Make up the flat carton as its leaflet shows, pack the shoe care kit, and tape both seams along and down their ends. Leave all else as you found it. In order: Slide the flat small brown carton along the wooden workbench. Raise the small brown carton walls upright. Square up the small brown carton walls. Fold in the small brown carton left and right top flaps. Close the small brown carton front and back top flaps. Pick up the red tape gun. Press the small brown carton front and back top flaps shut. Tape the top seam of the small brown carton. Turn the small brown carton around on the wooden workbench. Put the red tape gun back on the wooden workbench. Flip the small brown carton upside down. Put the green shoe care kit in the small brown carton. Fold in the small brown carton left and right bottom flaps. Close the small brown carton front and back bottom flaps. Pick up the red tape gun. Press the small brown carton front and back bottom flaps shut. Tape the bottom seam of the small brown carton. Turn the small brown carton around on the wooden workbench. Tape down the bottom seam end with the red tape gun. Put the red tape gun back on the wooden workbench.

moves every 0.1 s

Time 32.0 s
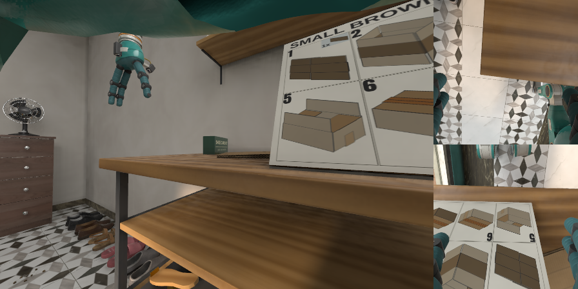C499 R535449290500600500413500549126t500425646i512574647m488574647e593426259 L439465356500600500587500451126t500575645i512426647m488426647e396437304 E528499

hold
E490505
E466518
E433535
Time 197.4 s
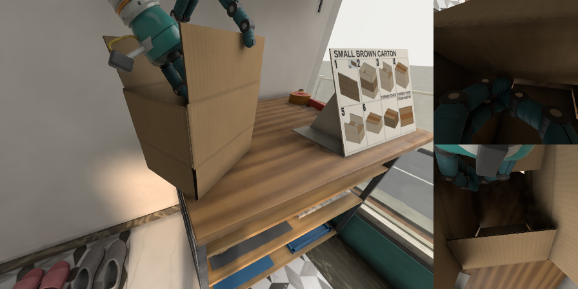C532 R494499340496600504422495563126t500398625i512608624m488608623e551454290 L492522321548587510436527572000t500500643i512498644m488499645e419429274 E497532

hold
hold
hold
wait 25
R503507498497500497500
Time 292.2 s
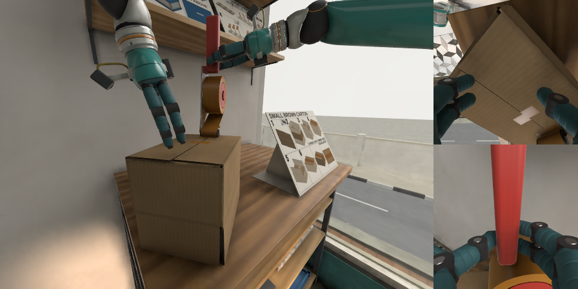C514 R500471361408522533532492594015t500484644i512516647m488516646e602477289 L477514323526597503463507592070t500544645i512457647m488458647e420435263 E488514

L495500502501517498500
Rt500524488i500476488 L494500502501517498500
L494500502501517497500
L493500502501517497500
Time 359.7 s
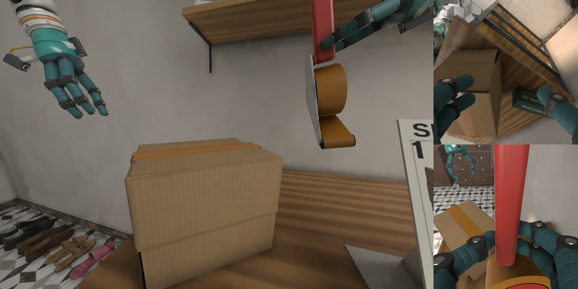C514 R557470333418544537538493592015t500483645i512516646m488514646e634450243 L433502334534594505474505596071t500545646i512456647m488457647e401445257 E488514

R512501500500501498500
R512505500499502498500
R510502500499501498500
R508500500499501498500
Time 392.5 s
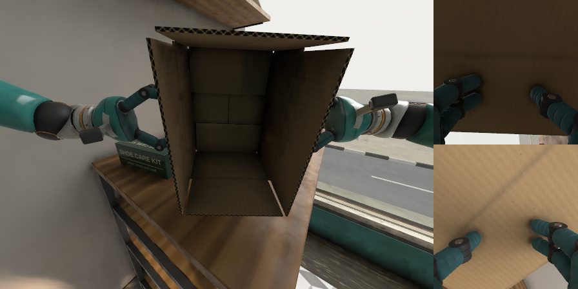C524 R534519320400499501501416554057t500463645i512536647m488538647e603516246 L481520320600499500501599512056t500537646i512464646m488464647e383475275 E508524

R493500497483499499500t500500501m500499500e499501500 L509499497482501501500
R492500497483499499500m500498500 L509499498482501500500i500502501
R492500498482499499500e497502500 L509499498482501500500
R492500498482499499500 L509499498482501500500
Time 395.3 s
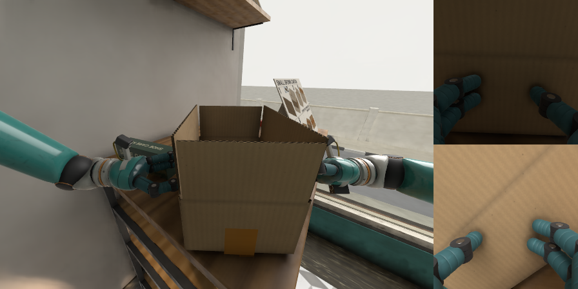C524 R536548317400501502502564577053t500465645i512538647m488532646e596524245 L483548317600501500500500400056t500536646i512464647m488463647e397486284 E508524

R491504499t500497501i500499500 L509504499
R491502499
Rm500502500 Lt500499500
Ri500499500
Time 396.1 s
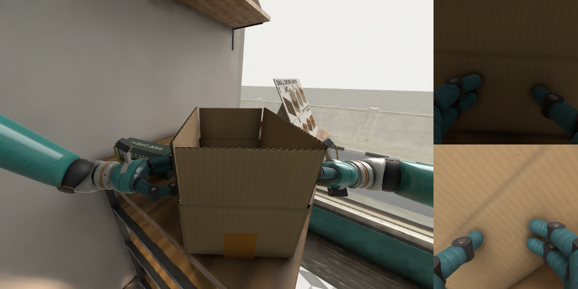C524 R536550317400501501501564577044t500469646i512531647m488529647e595524246 L483549317600500500500500400068t500543646i512461647m488454647e398487284 E508524

R511499499t500513500i500488500m500488500e499501500 L493500499t500525499i500473499m500476498
R523496499t500513500i500487500m500487500 L486497500501500500500t500518498i500479497m500493499
R525488496504500500500t500513500i500487500m500487500 L485490500503500500500t500502500i500497499m500503500
R521477494509500500500t500506500i500488500m500494500 L490482500506500500500t500495501i500505500m500506501
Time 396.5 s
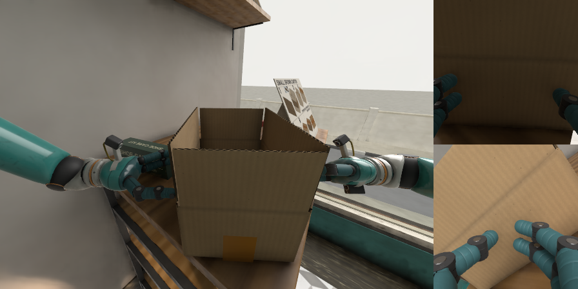C524 R544545315400500501501561579014t500484646i512516647m488514647e598523244 L478546317600500500500503400103t500561645i512439646m488443646e395486283 E508524

R518473491512499501500t500505499i500494499m500495499 L493477500508500500500t500493501i500507501m500504501
R518472491512499501500t500506498i500496498m500495498 L493477499508501500500
R517471491511500500500t500515494i500491496m500488496 L493477500507501500500m500501500
R517470492511500500500t500503499i500498499m500498499 L493477500507500500500
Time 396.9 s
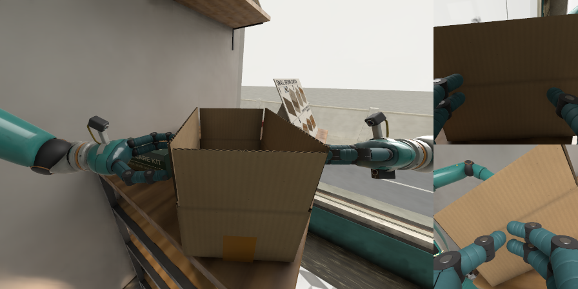C524 R552533312400501500501546589000t500494642i512508645m488506645e606521238 L475536317600500500500515401094t500556645i512445647m488445647e390478281 E508524

R517471492512500501500t500505498i500494499m500496499 L493477499508500500500i500501500e491481494
R517473492511500499500t500493503i500504502m500505502 L493477499508500500500
R514477492509499493500e520483491 L493477499508500500500
R510482493506499487500i500504502 L494477499508500500500
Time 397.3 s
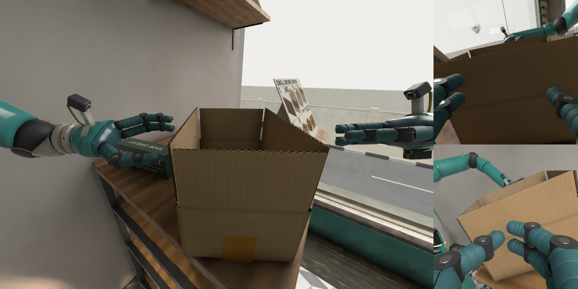C524 R558522308400508500503532595003t500489645i512510646m488510646e613516234 L472526316600500500500527404093t500556645i512445647m488445647e385470277 E508524

R507483493505499483500 L494476499507500500500
R506484493505499482500 L494479498507500500500
R506484494505499483500 L496488499
R506485494505499483500 L498495500
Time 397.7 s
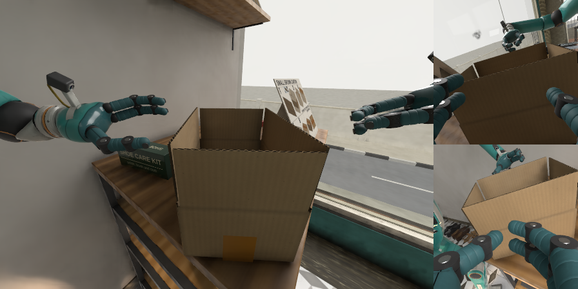C524 R561516305406533500509524597006t500488645i512511647m488511646e622505231 L470519316600500500500534406093t500556645i512445647m488445647e381465274 E508524

R506484494505500483500 L500499500
R505483493505500483500
R506483492505499483500
R506484493505499482500
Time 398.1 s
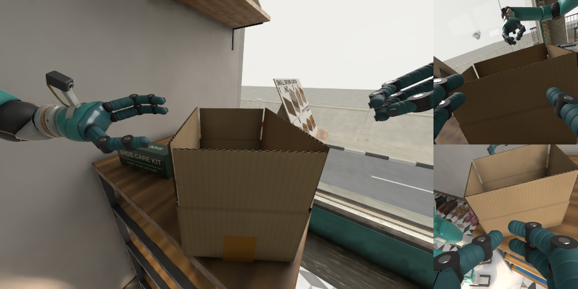C524 R564510302418557503513513598006t500488645i512511647m488511646e627494229 L470519316600500500500534406093t500556645i512445647m488445647e381465274 E508524

R506484493505499482500
R506485493505499483500
R506485493505499483500
R506485493505499483500
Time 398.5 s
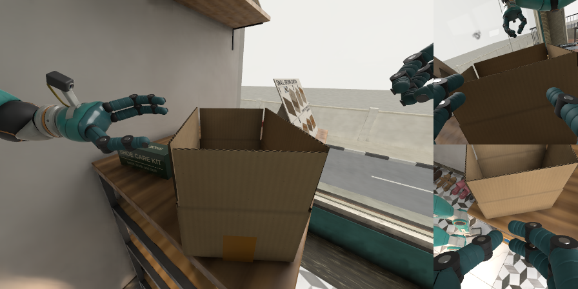C524 R567503299435576508514502599006t500488645i512511647m488511646e630483228 L470519316600500500500534406093t500556645i512445647m488445647e381465274 E508524

R505485493505499482500
R505486492505499482500
R506485492505500483500
R506485493505500483500e499477502
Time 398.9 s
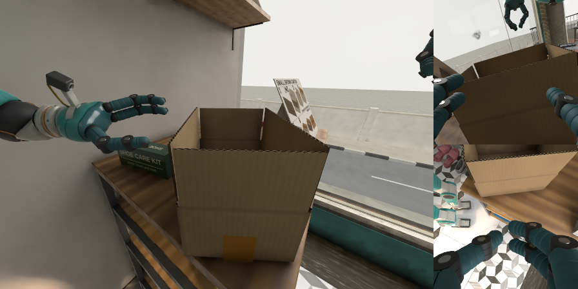C524 R569498296455588513513492599006t500488645i512511647m488511646e631473228 L470519316600500500500534406093t500556645i512445647m488445647e381465274 E508524

R505485494505499482500e498475503
R505485494504499482500
R505485493504499483500
R505486493505499483500
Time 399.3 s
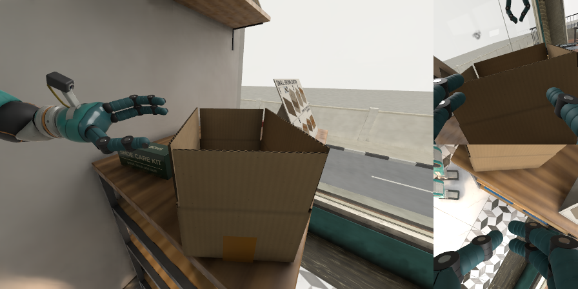C524 R573491293482596519507482598006t500488645i512511647m488511646e629464230 L470519316600500500500534406093t500556645i512445647m488445647e382465274 E508524

R505486493505499483500
R505487493504499484500
R503492496503500490500
R501497499501500496500
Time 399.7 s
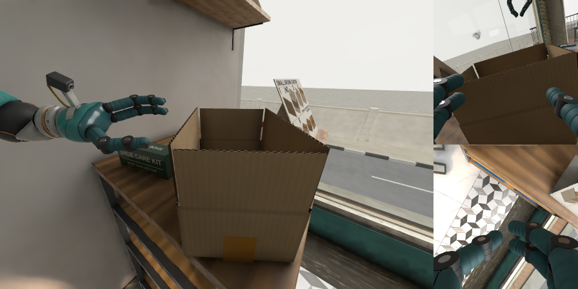C524 R575487291501597525503475597006t500488645i512511647m488511646e628459233 L470519316600500500500534406093t500556645i512445647m488445647e382465274 E508524

hold
R500500500
hold
L500500499502501500500
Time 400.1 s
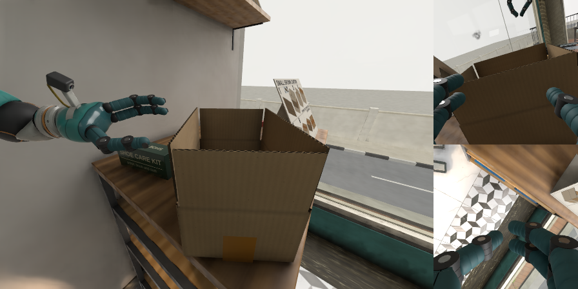C524 R575487291501597525502475597006t500488645i512511647m488511646e627459233 L470519316600500500500534406093t500556645i512445647m488445647e381465274 E508524

L501500498505503501500
L503499497509505501500
L505498495514508502500
L506499492519510503500
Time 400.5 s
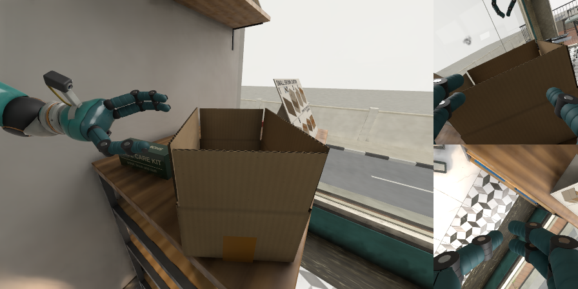C524 R575487291501597524502476597006t500488645i512511647m488511646e627459233 L472519314600503491490549414093t500556645i512445647m488445647e383465275 E508524

L506500491524513503500
L505502491528516503500
L504503492531518503500
L502506493533520503500
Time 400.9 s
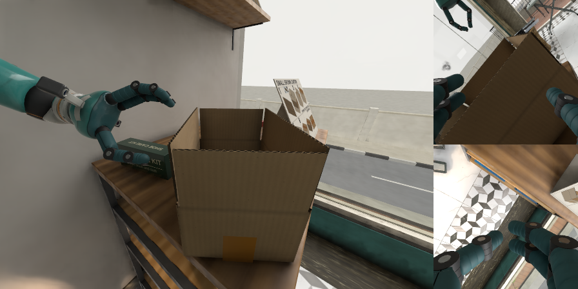C524 R575487291501597524502476597006t500488645i512511647m488511646e627459233 L473520309594516471471580447093t500556645i512445647m488445647e386464277 E508524

L499508495536522503500e508499507
L497510498538524503500
L494512502539526503500
L491511507540528503500e511497508
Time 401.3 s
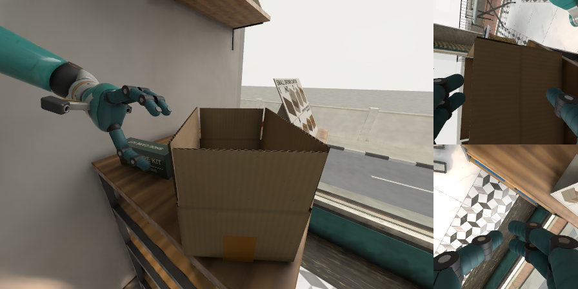C524 R575486291501597525502475597006t500488645i512511647m488511646e627459233 L471525309579541454460591513093t500556645i512445647m488445647e390462281 E508524

L488513513539529504500
L485513519537530505500e512497508
L484510524536531506500
L482508529534530507500e512496507
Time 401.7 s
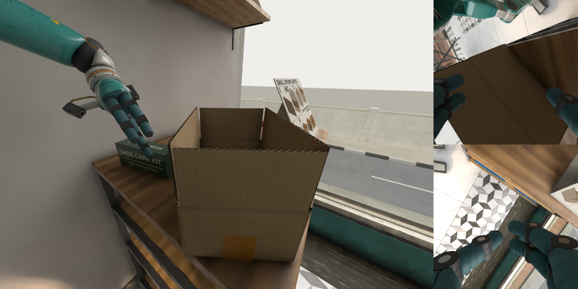C524 R575487291501597524502476597006t500488645i512511647m488511646e627459233 L464530318554572455476564573093t500556645i512445647m488445647e395461284 E508524

L481503533532530508500
L479501535529529509500e511496506
L480497536526527510500
L481494536523525511500e510497505
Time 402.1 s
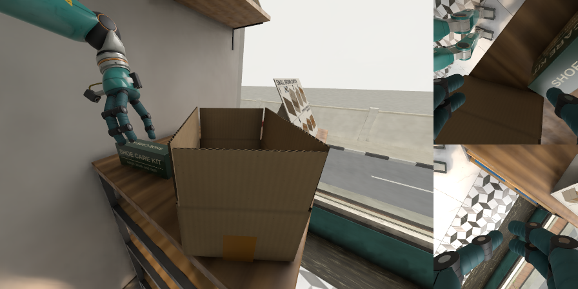C524 R575487291501597524502476597006t500488645i512511647m488511646e628459233 L455531334527592473507526596093t500556645i512445647m488445647e400459287 E508524

L483490535520523511500
L484490531517519510500e508497504
L486489527514517510500
L487489523512514509500e506498502
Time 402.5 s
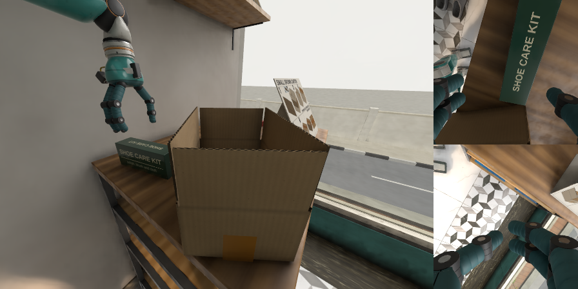C524 R575486291501597524502476597006t500488645i512511647m488511646e627459233 L448526347508599491533506594093t500556645i512445647m488445647e404458289 E508524

L490489519509511508500
L493492514507508506500
L495496509504505504500e501501502
L497497504502502502500
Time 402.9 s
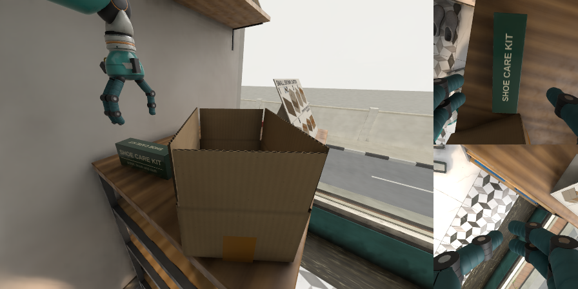C524 R575487291501597524502476597006t500488645i512511647m488511646e627459233 L445523353500600499543501590093t500556645i512445647m488445647e406457289 E508524

L499500501
hold
hold
hold
hold
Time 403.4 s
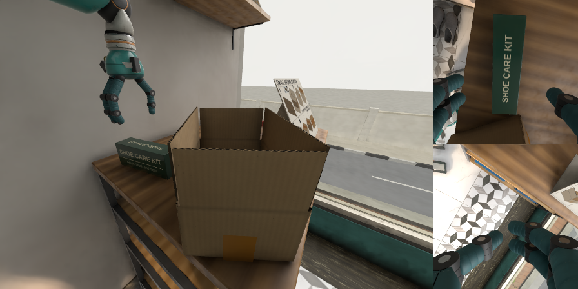C524 R575486291501597525502475597006t500488645i512511647m488511646e627459233 L445523353500600500543500590093t500556645i512445647m488445647e406457289 E508524

L501510500
L503520500
L503525500
L504524501
